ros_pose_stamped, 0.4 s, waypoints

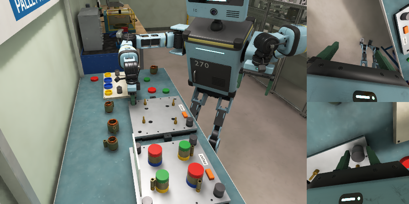R 519 -290 933, 0 0 -100, -79 -61 0, 49. L 373 294 1127, 0 0 -100, 0 -100 0, 110. Base. Camera 1296 372 1589, -69 -46 -55, -55 83 0
right_pose: {position: {x: 0.5187, y: -0.2903, z: 0.9333}, orientation: {x: -0.897, y: 0.443, z: 0.001, w: 0.000}}
right_gripper: {position: 0.0494}
left_pose: {position: {x: 0.3730, y: 0.2940, z: 1.1270}, orientation: {x: -1.000, y: 0.000, z: 0.000, w: 0.000}}
left_gripper: {position: 0.1100}
base: {forward: 0.0000, left: 0.0000, turn_left: 0.000}

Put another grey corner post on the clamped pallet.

right_pose: {position: {x: 0.5178, y: -0.2923, z: 0.9763}, orientation: {x: -0.897, y: 0.442, z: -0.001, w: -0.001}}
left_pose: {position: {x: 0.3732, y: 0.2939, z: 1.1266}, orientation: {x: -1.000, y: 0.000, z: 0.000, w: 0.000}}
base: {forward: -0.0001, left: -0.0002, turn_left: -0.001}
